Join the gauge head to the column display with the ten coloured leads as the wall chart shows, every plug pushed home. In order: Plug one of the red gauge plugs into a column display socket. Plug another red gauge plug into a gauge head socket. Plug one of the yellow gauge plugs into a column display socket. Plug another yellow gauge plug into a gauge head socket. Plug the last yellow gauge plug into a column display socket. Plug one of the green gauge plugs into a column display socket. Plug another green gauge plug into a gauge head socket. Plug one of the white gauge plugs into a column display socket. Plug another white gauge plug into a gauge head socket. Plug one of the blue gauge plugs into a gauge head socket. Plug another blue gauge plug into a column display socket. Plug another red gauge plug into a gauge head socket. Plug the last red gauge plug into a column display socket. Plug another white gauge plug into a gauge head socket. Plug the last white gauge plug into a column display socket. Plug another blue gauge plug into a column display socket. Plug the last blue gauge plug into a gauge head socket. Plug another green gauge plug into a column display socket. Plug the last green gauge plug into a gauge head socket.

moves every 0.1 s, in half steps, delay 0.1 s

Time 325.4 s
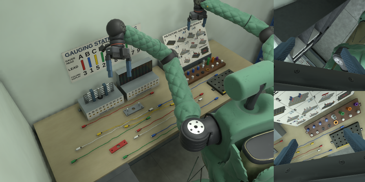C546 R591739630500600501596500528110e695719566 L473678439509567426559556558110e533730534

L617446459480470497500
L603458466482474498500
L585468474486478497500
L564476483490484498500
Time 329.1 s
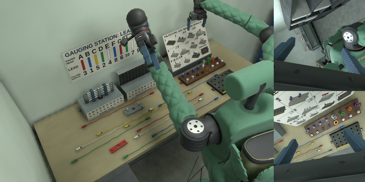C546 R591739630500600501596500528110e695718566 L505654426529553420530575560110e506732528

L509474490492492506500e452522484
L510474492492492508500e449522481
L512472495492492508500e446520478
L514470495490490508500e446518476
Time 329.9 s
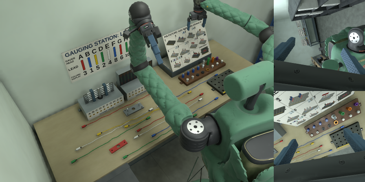C546 R591738630500600501596500528110e695718566 L510643425533546417513584552110e483731517

L515472506488488505500e439524464
L516470508486486505500e438520460
L516472510486486507500e438520458
L516472512486486507500e439518456
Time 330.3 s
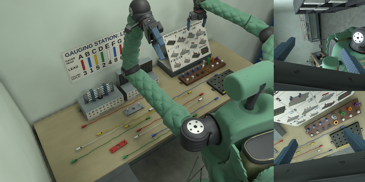C546 R591739630500600501596500528110e695719566 L513637427539539417505590544110e469731508

L515474514486486505500e441518454
L516472518484486504500e438520450
L515474522484484504500e441518448
L512474526483484504500e438516441
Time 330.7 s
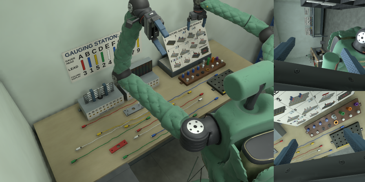C546 R591739630500600501596500528110e695718566 L516632432545532417497594534110e456731497

L510478527483484504500e441518440
L507480531483482502500e442518436
L503480528484480498500e446520437
L498480524485478494500e445518431
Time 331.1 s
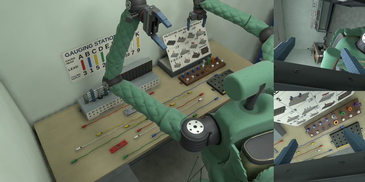C546 R590738630500600501596500528110e695719566 L517627438555523420492597522110e444732484

L491482518488476489500e446522427
L485484511494474484500e447526423
L482482506497472481500e450524419
L481480501499470479500e451528416
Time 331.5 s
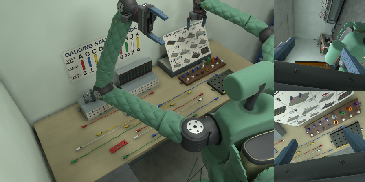C546 R590738630500600501596500528110e695719566 L515624443570511429498599513110e432735467

L480482499501468478500e455528415
L480480499503468478500e458524411
L480480499503466480500e463520410
L478480499503466480500e467522409
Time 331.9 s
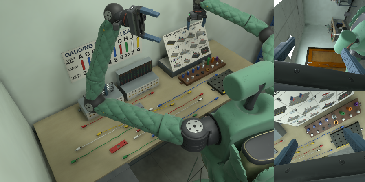C546 R590738630500600501596500528110e695718566 L509620443585499447511598515110e423738447

Re480508505 L477480500505466481500e471518408
L477480500507466481500e474512405
L477478500508466484500e478508406
L476478498508464484500e482508401
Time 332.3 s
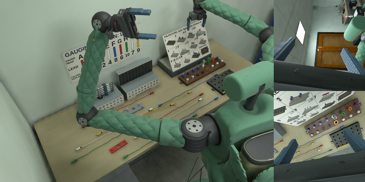C546 R590738630500600501596500528110e695719566 L503616444594488469520595523110e417739426

L473478499508464485500e486506402
L470482505505466489500e490504407
L464486512502466490500e495498406
L456494518498470493500e499498407
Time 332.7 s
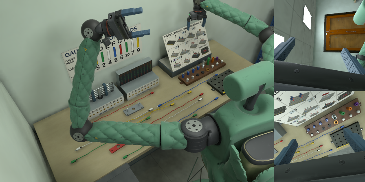C546 R590738630500600501596500528110e695719566 L496613445598479494522592533110e415739404

L449504522493474496500e502496410
L441518529490476500500e505498406
L441534529493482504500e508498409
L451542525498488508500
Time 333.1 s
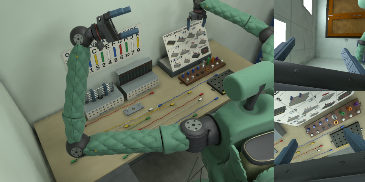C546 R590738630500600501596500528110e695719566 L484615450597477513517593532110e416738382

L460546521504492509500
L469546517506496510500
L474546514506498510500
L475544510505498512500
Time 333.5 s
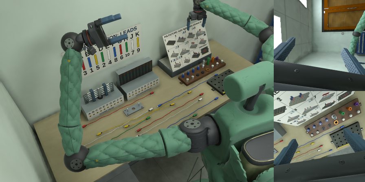C546 R590738630500600501596500528110e695719566 L475626455597483517510593535110e419734367

L476542506505498512500
L478540507504500509500
L482536506504502509500e505488487
L484534506506502510500e507478489
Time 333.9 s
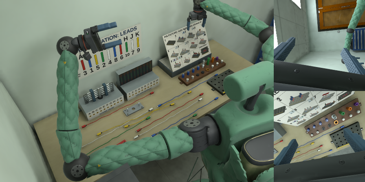C546 R591738630500600501596500528110e695719566 L469635457598489517504592538110e423728357

L486530507506502510500e507474487
L488528505506502510500e506476491
L489526503506504508500e508466492
L491526504506504508500e507468496
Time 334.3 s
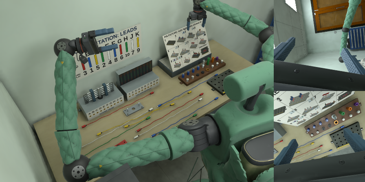C546 R590738630500600501596500528110e695719566 L465641460599494515499591542110e426720351

L493522504506504508500e506466500
L495520505505506505500e508460500
L495518505505506505500e510456500
L496518507505506505500e509456506
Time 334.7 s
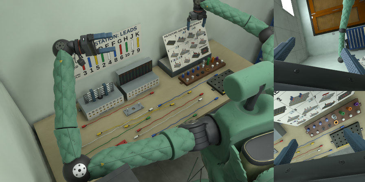C546 R590739630500600501596500528110e695719566 L463647461599498511497589546110e429712348

L499514506507506506500e508456508
L499514506507506506500e510452511
L499512506505506505500e509452513
L500512506505506503500e508454516
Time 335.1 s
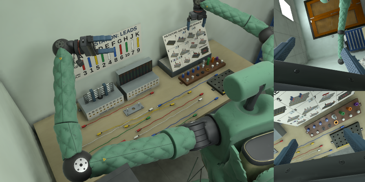C546 R590739630500600501596500528110e695719566 L461650463600501507496586550110e432702347

L502510509505508503500e510452519
L502510509505508503500e509452523
L502508509503508503500e508452525
L502506509504506501500e508454525
